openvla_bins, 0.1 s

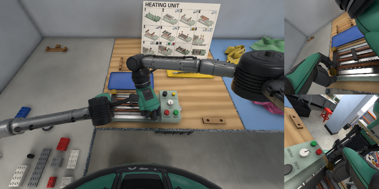R 39 73 553, 0 57 82, 40 75 -52, 24, tips 15 26 124, 24 64 125, 7 64 125, -10 40 66, -21 39 59. L -136 70 554, 0 57 82, 40 75 -53, 22, tips 15 -28 125, 24 -64 126, 6 -65 126, -10 -40 66, -21 -39 60. Base. Head 0 52. Camera 1362, 0 -57 -82

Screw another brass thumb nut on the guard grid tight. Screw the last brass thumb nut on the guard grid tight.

128 128 128 128 152 162 30 129 137 126 128 126 127 128 125 127 128 128 127 128 128 128 128 128 129 128 151 162 10 129 120 125 128 132 127 128 132 126 128 128 127 128 128 127 128 128 128 128 128
